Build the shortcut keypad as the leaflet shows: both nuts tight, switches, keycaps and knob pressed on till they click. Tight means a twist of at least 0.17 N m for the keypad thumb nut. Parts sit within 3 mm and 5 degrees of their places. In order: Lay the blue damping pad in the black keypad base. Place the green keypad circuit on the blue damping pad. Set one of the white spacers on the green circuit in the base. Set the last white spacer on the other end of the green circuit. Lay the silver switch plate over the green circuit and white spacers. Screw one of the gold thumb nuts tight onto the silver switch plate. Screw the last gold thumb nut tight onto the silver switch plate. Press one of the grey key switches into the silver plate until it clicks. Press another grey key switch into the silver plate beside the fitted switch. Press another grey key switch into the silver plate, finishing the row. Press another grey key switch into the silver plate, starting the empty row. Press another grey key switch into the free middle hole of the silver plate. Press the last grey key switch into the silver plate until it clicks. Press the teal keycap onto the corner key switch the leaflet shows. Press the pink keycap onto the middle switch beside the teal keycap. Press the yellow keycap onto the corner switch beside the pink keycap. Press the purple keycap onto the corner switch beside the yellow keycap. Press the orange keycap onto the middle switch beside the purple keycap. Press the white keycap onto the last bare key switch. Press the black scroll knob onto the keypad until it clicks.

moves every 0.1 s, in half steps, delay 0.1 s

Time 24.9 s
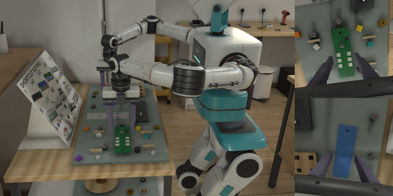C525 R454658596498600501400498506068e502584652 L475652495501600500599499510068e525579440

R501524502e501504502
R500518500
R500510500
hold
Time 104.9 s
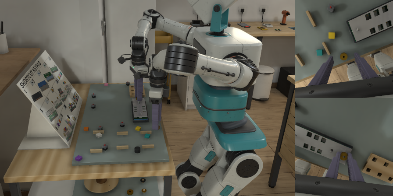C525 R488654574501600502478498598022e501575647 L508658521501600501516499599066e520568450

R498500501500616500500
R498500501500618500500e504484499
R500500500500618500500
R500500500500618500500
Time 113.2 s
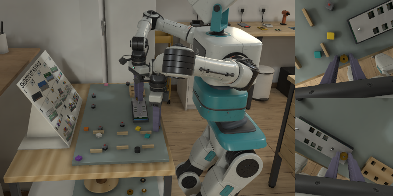C525 R488655574500600502466498594024e501577648 L508663521501600501516499599032e519570451

R498500501500620500495
R498500501500618500504
R500500500500618500504
R500500500500618500500e503484497
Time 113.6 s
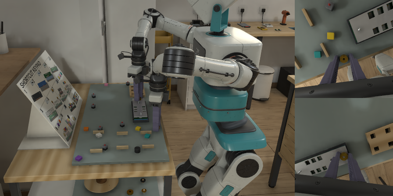C525 R487655574502600501553498585024e502574647 L508663521501600501516499599032e519570451

R500500500500610500504
R500500500500570500504
R500500500502526499504
hold
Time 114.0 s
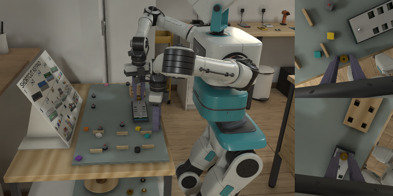C525 R486655574502600499595498530024e502571646 L508663521501600501516499599032e519570451

hold
hold
hold
R500500500500500500514 L500502500500500500495
R500500500500500500508
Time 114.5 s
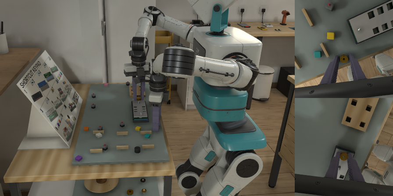C525 R486655574502600500597498525023e502571646 L508663521501600501516499599032e519570451

hold
hold
L500502500500500500495
hold
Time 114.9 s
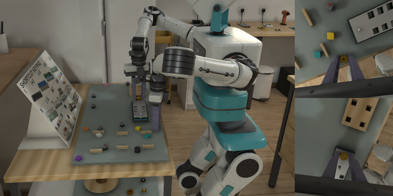C525 R487655574502600500597498525031e502571646 L508663521501600501516499599027e519570451

L500502500500500500495
hold
R500496500 L500498500500500500495
R500490500 L500490500
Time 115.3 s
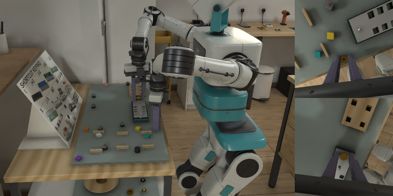C525 R486655574502600500597498525031e502571646 L508663521501600501516499599022e519570451

R500482500 L500478500
R500474500 L500468500
R491474503500490500500 L497466503500490500504
R478480510500476500500 L490472508500474500500
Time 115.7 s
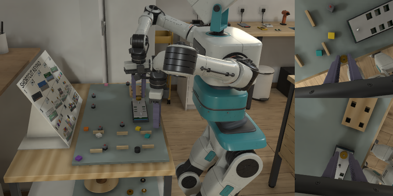C525 R487651574502600500597498525031e503570646 L508658521500600501516499599022e520568450

R457488517499456498500 L481478517500452500500e496478520
R436496524499434498500 L473482526500428500500e490476533
R422502527500420500500 L466484531500414500500e488478538
R419506528501414502500 L462484532500408500500e487478541
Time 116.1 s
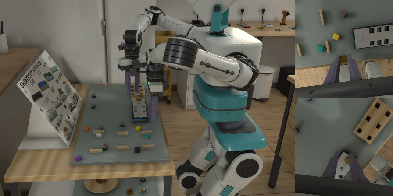C525 R478648577503600500583497555031e503572648 L504653524500600501480499598022e519564454

R417506529499412503500 L462484532500406500500e488478540
R417506531499412503500 L465486533501406502500e489480542
R417506529501414502500 L466492531501412502500e491482541
R419506528501414502500 L471498527500424500500
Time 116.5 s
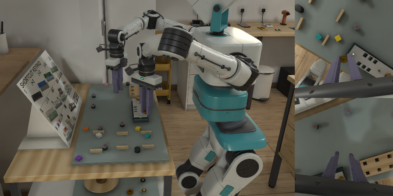C525 R462649583502600501540498592031e501577648 L497650531500600501426500568022e517559464

R419506528501412502500 L479504518500444500500
R418504526501412502500 L487510511501468502500
R424506526501418502500 L496512506503484501500
R434512523499428503500
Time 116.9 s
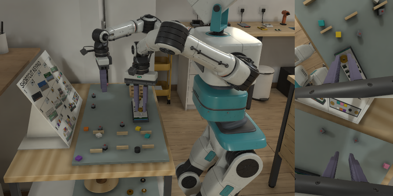C525 R443650590501600502467498594031e497582641 L491650536499600500402499521022e515557470

R449516518501446502500
R467518509501468502500
R484514503501484502500
R494508502
